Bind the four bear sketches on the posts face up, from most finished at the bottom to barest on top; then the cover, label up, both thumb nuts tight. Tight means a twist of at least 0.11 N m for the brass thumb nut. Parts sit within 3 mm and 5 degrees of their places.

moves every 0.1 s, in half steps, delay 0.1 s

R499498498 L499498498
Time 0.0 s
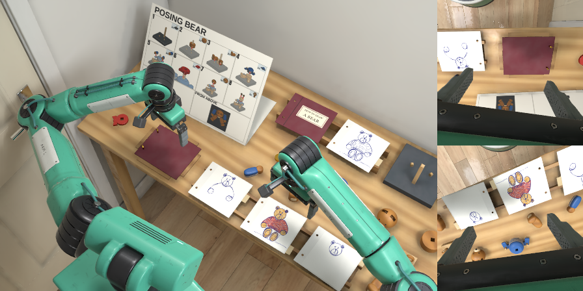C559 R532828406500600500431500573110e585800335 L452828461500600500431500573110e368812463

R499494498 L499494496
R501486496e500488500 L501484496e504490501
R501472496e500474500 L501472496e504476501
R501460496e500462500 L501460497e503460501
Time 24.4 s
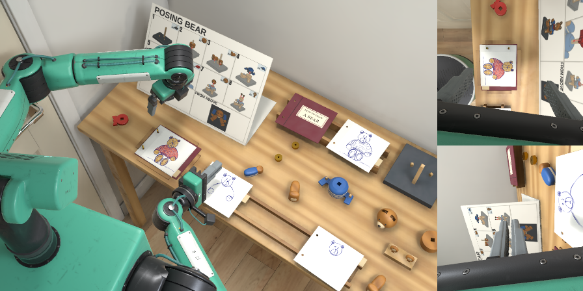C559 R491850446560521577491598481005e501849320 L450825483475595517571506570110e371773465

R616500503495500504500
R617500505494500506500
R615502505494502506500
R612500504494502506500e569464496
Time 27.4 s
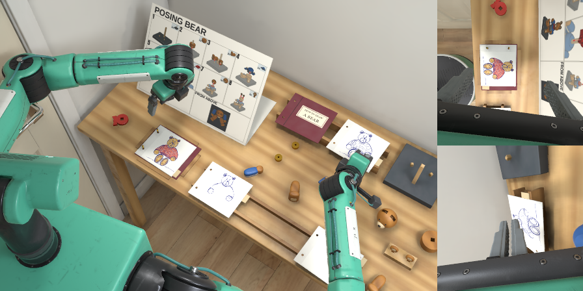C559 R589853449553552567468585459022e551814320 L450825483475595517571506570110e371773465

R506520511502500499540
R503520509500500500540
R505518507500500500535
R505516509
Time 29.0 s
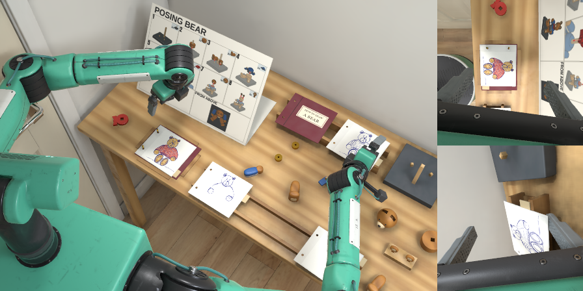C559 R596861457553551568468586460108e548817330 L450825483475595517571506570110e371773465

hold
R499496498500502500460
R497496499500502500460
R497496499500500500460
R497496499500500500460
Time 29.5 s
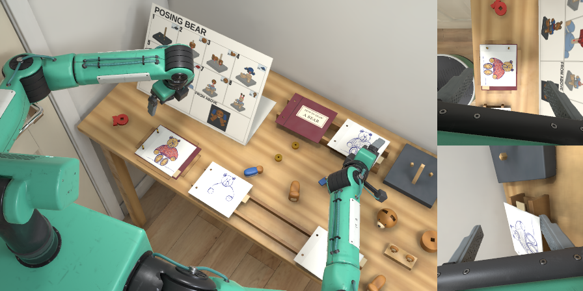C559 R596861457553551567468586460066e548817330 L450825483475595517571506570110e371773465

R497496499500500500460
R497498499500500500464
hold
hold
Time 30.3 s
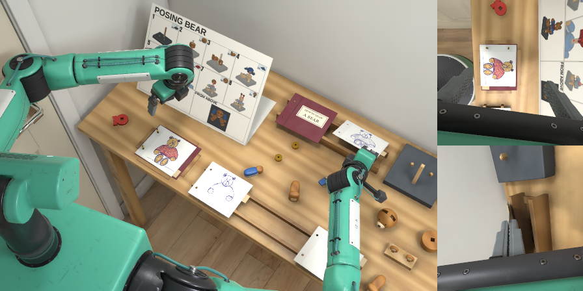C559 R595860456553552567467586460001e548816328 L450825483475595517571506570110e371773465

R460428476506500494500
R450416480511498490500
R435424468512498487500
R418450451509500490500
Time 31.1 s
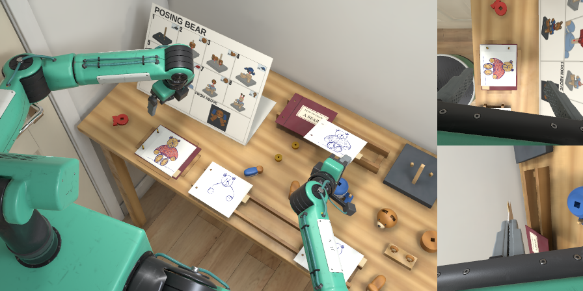C559 R567839438558539572478592469001e547817306 L450825483475595517571506570110e371773465

R383496483507500495500
R380494497507500495500
R382492509506500494500
R387494517504500494500
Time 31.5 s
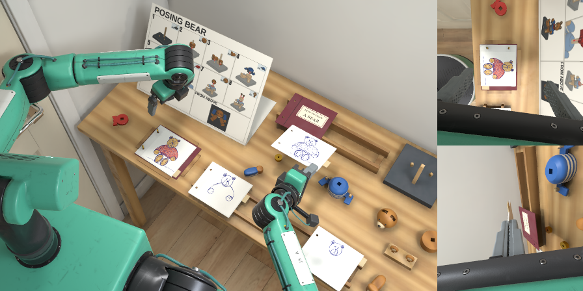C559 R543838436559534574481594472001e536828307 L450825483475595517571506570110e371773465

R387496524506500494500
R386498526506498494500
R384500527506498494500e430546553
R384498527506500494500e429542556
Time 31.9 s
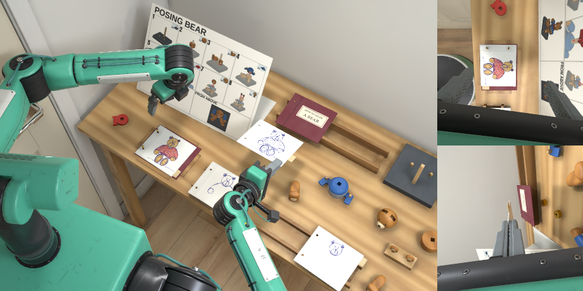C559 R520838441560528575485596476001e522839317 L450825483475595517571506570110e371773465

R384498525506500494500
R385498524505498496500
R387496522507498495500
R387494522506498494500
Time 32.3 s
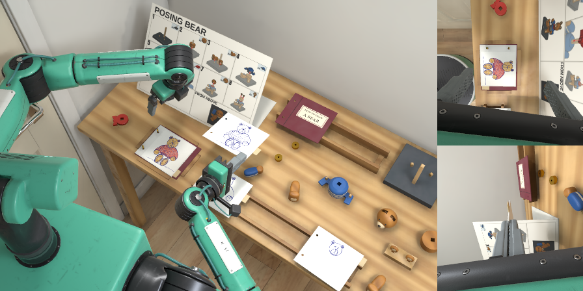C559 R496838447560523576489597479001e506847327 L450825483475595517571506570110e371773465

R384494521506500494500e423518551
R385496522506500494500e423514553
R385500524506498494500e421510552
R386504526504498494500e420506548
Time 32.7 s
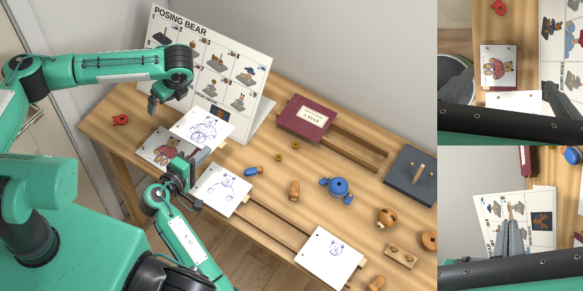C559 R472838452561517577494598484001e489850337 L450825483475595517571506570110e371773465

R394516523507498495500e428500543
R407536519508500493500e440498534
R434560511509500490500
R462576505509498490500
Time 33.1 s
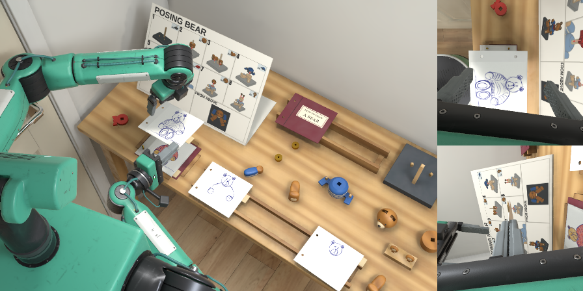C559 R451843457562510578499599489001e476850344 L450825483475595517571506570110e371773465

R483580500508498493500
R492572496507498495500
R496562495
R497552497501500497500
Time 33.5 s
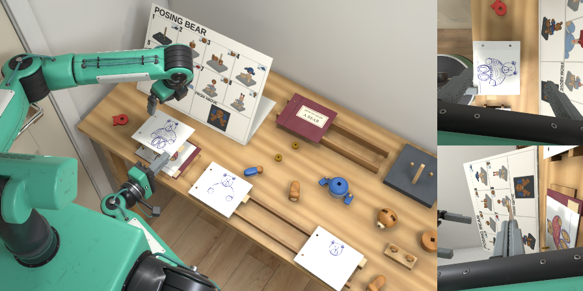C559 R448859457562502579504600494001e475850344 L450825483475595517571506570110e371773465

R497544499
R500540500
R502530499
R501514497
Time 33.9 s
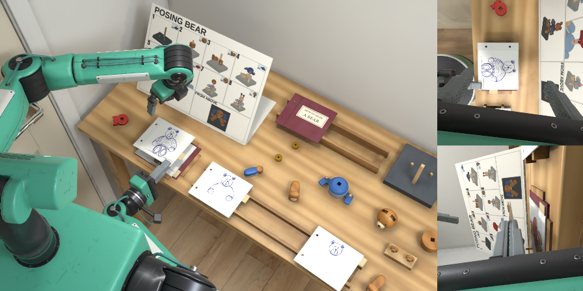C559 R447868457562501579505600494001e473850345 L450825483475595517571506570110e371773465

hold
hold
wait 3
R503498497
hold
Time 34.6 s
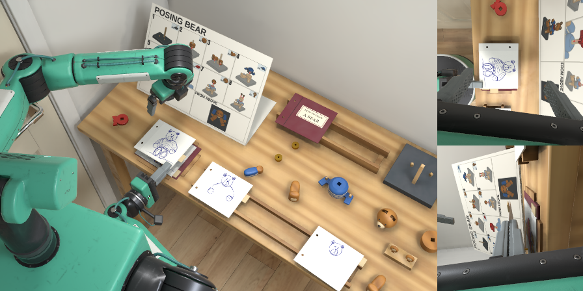C559 R447869457562501579505600494001e473850345 L450825483475595517571506570110e371773465

hold
hold
R501500496
R502502493
R502500493
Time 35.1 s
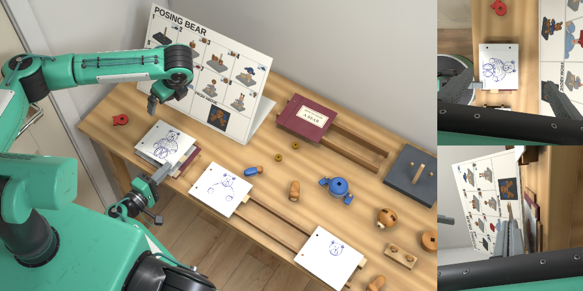C559 R448870457562501579505600494001e473851344 L450825483475595517571506570110e371773465

R501498496
hold
hold
R499498498
R497500497501498502500
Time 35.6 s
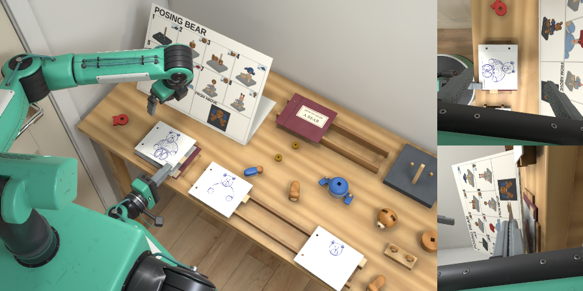C559 R448870456562501579505600494001e473851344 L450825483475595517571506570110e371773465

hold
hold
hold
R502504499
R502508499
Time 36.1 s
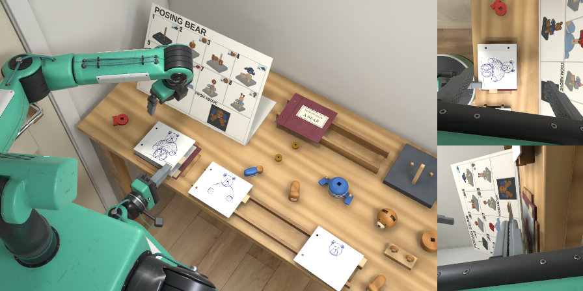C559 R447870456561502579504600494001e473851344 L450825483475595517571506570110e371773465

R499512498
R499512498
R499512498
R499510498499500498500
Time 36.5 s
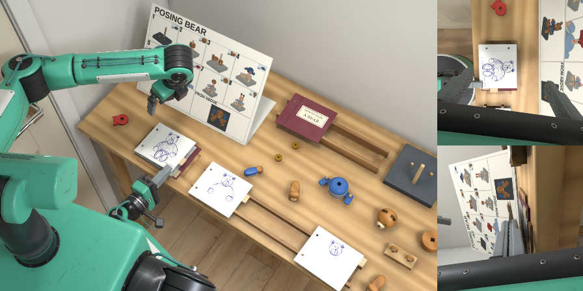C559 R448873456561502579504600494001e473851344 L450825483475595517571506570110e371773465

R501506497
hold
hold
R499498498
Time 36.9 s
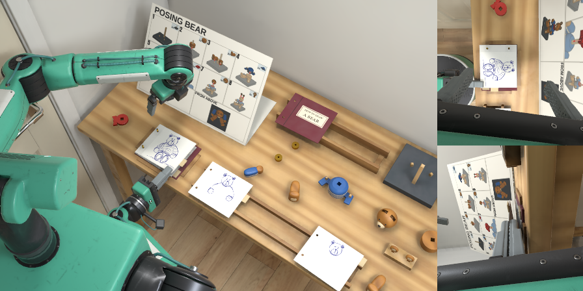C559 R448874456561502579505600494001e473851344 L450825483475595517571506570110e371773465

R499498498502500499514
R499498498502500499507
hold
hold
R501500496
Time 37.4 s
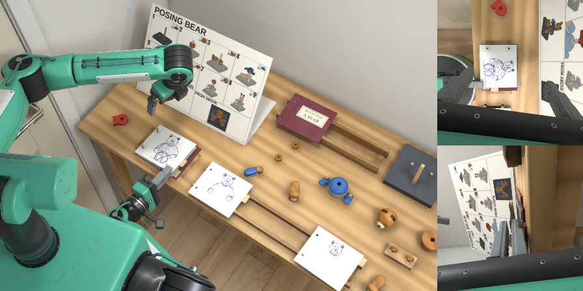C559 R448874456561501579506600495005e472850344 L450825483475595517571506570110e371773465

R503498480
R507498461
R509498448e524506466
R510492445e528506465
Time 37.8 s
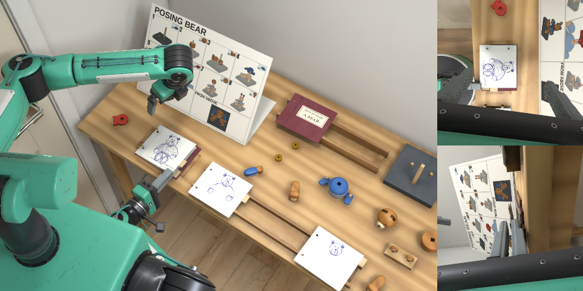C559 R448874452561501579505600495005e475852339 L450825483475595517571506570110e371773465

R508462457e526504467
R506430470499500503500e522502473
R509410478498500505500e523500477
R519408476494500506500e525500476
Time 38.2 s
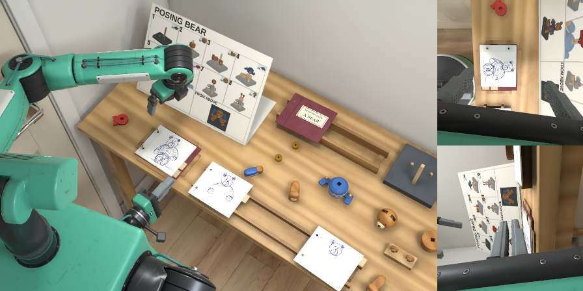C559 R450865444561503579504600494005e481852332 L450825483475595517571506570110e371773465

R540424464489500510500e536500464
R558444449486500514500e548498451
R574468441486500516500
R581488437486500516500
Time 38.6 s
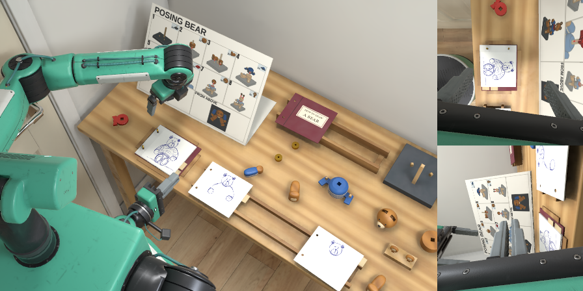C559 R457852437560513579497599486005e487852326 L450825483475595517571506570110e371773465

R583500436486500514500
R581504435486500514500e574474433
R575512437485500516500e575470437
R569522443485500516500
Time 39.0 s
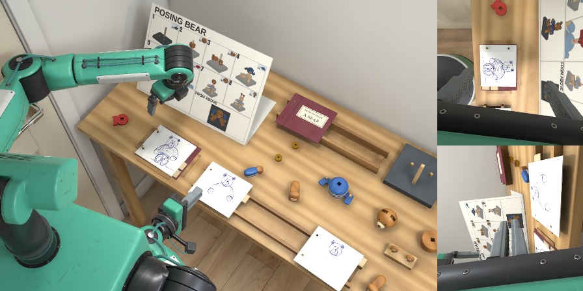C559 R476851422557529577485596475005e505847307 L450825483475595517571506570110e371773465

R548534462486500514500
R526538478489500510500
R507526491494500506500
hold
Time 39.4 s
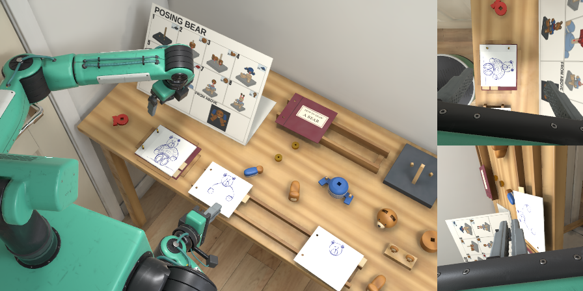C559 R485858415553542574476591466005e511843301 L450825483475595517571506570110e371773465

hold
hold
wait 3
R498498501
hold
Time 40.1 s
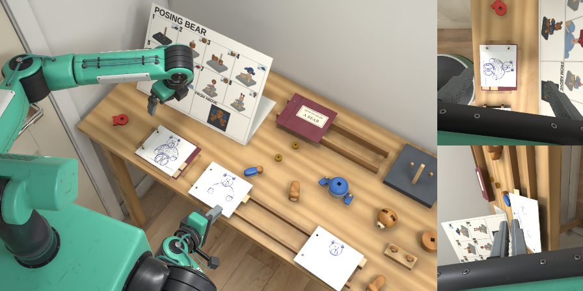C559 R484859415553542574476591466005e511843301 L450825483475595517571506570110e371773465

R497498499
hold
hold
R503508503500500500540
R507516508500500500540
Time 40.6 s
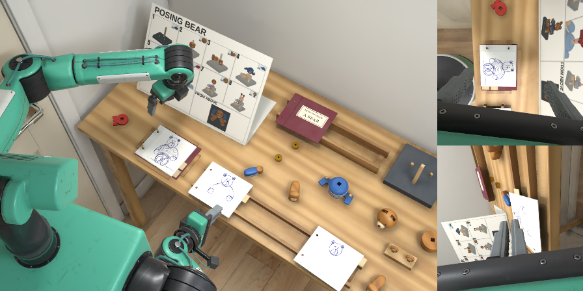C559 R484859415553542574476591466005e511843301 L450825483475595517571506570110e371773465

R508520510500500500540
R508520510500500500540
R506520511500500500538
R506518511
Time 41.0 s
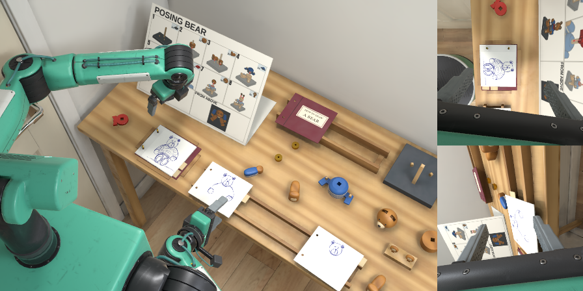C559 R487864418553542574476591465085e511843302 L450825483475595517571506570110e371773465

R507514512
R509510514
R509506512
R508504510
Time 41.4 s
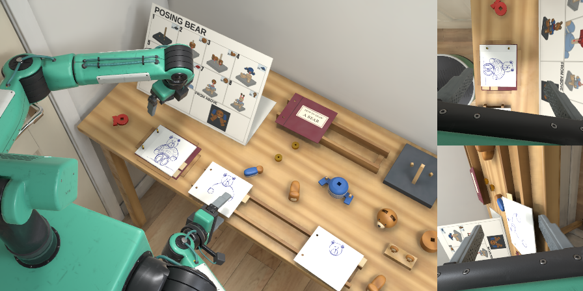C559 R488866421553542574476591465085e512843304 L450825483475595517571506570110e371773465

R508502510
R507500508
R505500509
R505500509
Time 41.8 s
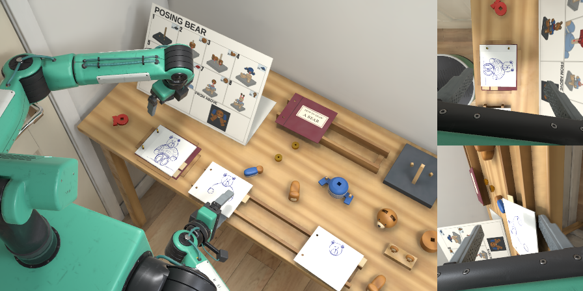C559 R490867423553542574476591465085e512843305 L450825483475595517571506570110e371773465

R505498509
R505498507
R503498503
hold
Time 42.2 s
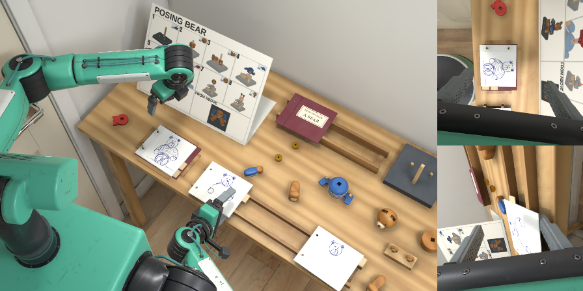C559 R491867425553542574475591465085e513843306 L450825483475595517571506570110e371773465

hold
hold
R497498499500498500460
R497498499500498500460
R499498498500500500460
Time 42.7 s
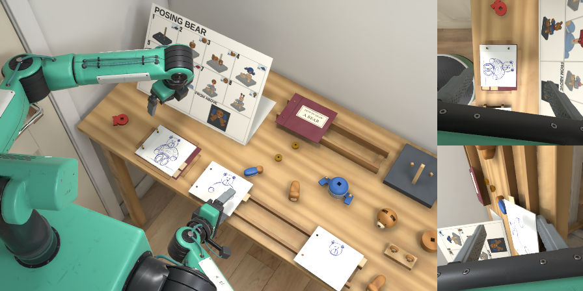C559 R491867425552542574476591465055e513843306 L450825483475595517571506570110e371773465

R499498498500500500460
R497498499500500500460
hold
hold
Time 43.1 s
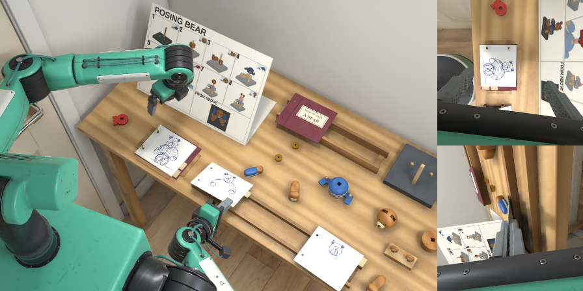C559 R491867425552543574476591465001e513843306 L450825483475595517571506570110e371773465

hold
R495492491
R487478481e505498496
R479460476502500499500e501498496
R471442479505500496500e491504499
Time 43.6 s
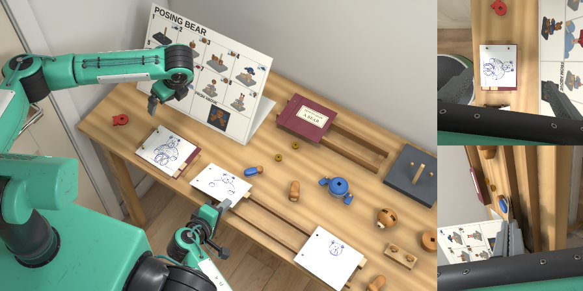C559 R490864423552543574476590465001e513843305 L450825483475595517571506570110e371773465

R461432499508502493500e474514518
R447430530512502487500e454526549
R431442557515502484500e435532574
R419466572515502484500e424532585
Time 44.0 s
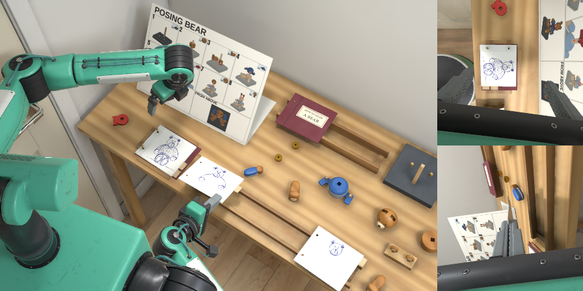C559 R481851425555534576481594471001e505847313 L450825483475595517571506570110e371773465

R413482578514502486500e422526590
R414490580512500487500
R416492579512500487500
R417496577512500487500
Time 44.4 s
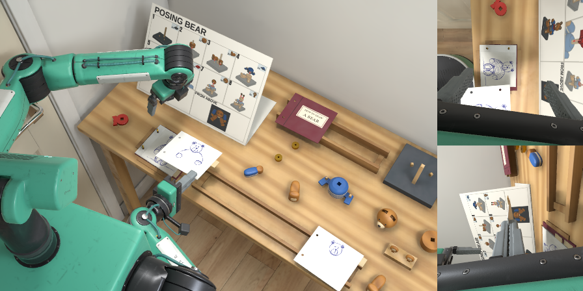C559 R464848442559521578491598481001e488851331 L450825483475595517571506570110e371773465

R423508570514500486500
R436530559514500486500e450492567
R457550541512500487500e467490550
R478562521509500490500e479494531
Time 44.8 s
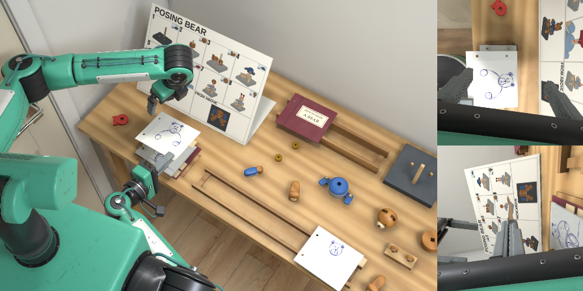C559 R449851456561507579501600490001e477850345 L450825483475595517571506570110e371773465

R493564505506500494500
R497556499
R499546498
R499540498
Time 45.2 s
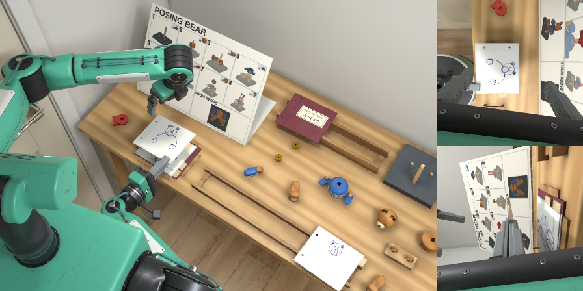C559 R447864458562501579505600494001e474850346 L450825483475595517571506570110e371773465

R501528497
R501514497
hold
R499498498
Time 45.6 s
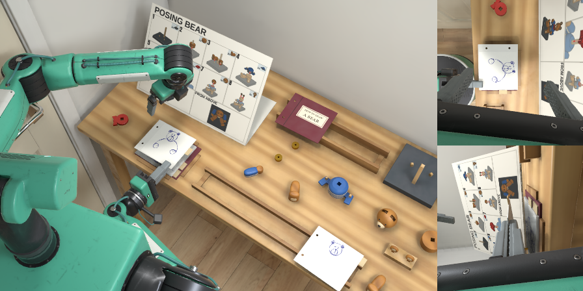C559 R447869458562501579505600494001e474850347 L450825483475595517571506570110e371773465

hold
R499498496
R499502496
R499504496
hold
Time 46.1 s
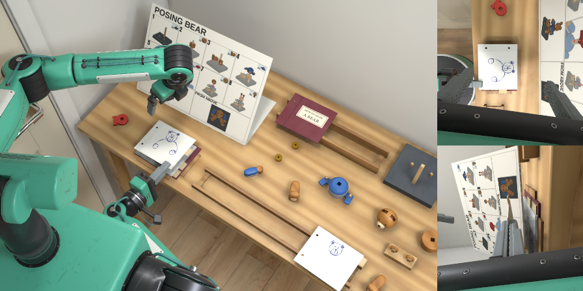C559 R447869458562502579505600494001e474850346 L450825483475595517571506570110e371773465

hold
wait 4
R501496497
hold
hold
